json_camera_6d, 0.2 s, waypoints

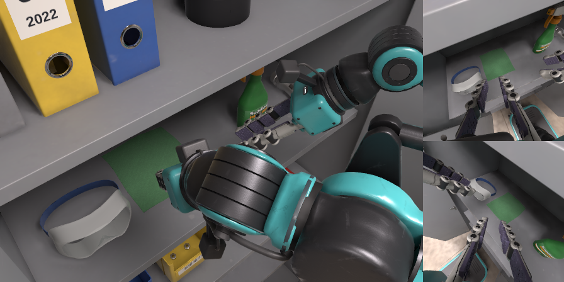R 58 -4 624, -69 39 60, 18 -71 68, 28. L -53 50 572, -31 3 95, 90 -32 30, 28. Camera 1773, 0 -69 -72
{"right": {"position": [0.058, -0.004, 0.624], "rotation": [-0.697, -0.581, -0.420, 0.185, -0.712, 0.678], "gripper": 0.028}, "left": {"position": [-0.053, 0.050, 0.572], "rotation": [-0.314, -0.946, -0.077, 0.896, -0.323, 0.304], "gripper": 0.028}}

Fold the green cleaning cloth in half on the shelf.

{"right": {"position": [0.059, 0.013, 0.642], "rotation": [-0.697, -0.581, -0.420, 0.185, -0.712, 0.678], "gripper": 0.028}, "left": {"position": [-0.052, 0.067, 0.590], "rotation": [-0.314, -0.946, -0.077, 0.896, -0.322, 0.305], "gripper": 0.028}}
